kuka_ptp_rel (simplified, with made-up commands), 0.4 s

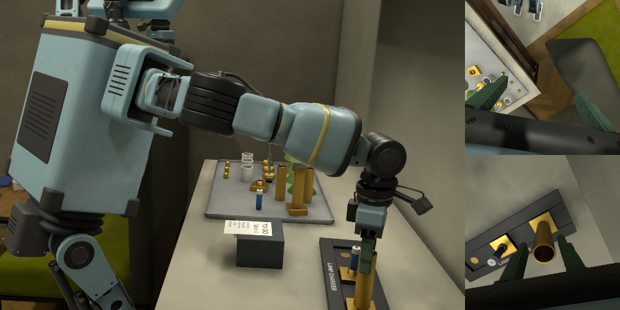R joints 87 110 -88 82 -80 73 32, 202 -750 952, 1 -1 -100, -88 -47 0, 49. L joints 3 139 37 119 138 -79 47, 353 249 1213, 0 0 -100, 0 100 0, 110. Torso joints 471. Base. Camera -516 -1195 1382, 62 73 -28, 77 -64 4

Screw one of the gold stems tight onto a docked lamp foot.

R: PTP_REL {A1 -0.81, A2 -0.37, A3 0.50, A4 -0.59, A5 0.39, A6 0.30, A7 -26.75}
